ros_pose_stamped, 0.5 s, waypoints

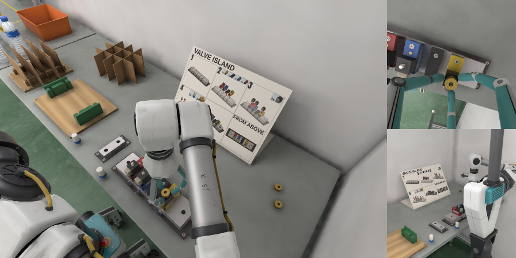R 299 -303 108, -2 0 -100, -20 -98 1, 30, tips 0 -22 199, 18 10 199, -19 11 199. Base. Camera 134 -532 696, 51 42 -75, 65 -76 2
pose: {position: {x: 0.2989, y: -0.3028, z: 0.1080}, orientation: {x: 0.995, y: -0.098, z: -0.008, w: 0.003}}
gripper: {position: 0.0301}
thumb: {thumb_x: 0.0000, thumb_y: -0.0216, thumb_z: 0.1993}
index: {index_x: 0.0183, index_y: 0.0104, index_z: 0.1995}
middle: {middle_x: -0.0188, middle_y: 0.0107, middle_z: 0.1993}
base: {forward: 0.0000, left: 0.0000, turn_left: 0.000}

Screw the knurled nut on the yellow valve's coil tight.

pose: {position: {x: 0.2990, y: -0.3023, z: 0.1080}, orientation: {x: 0.995, y: -0.101, z: -0.007, w: 0.002}}
gripper: {position: 0.0053}
thumb: {thumb_x: 0.0000, thumb_y: -0.0100, thumb_z: 0.1971}
index: {index_x: 0.0062, index_y: 0.0043, index_z: 0.1962}
middle: {middle_x: -0.0062, middle_y: 0.0036, middle_z: 0.1963}
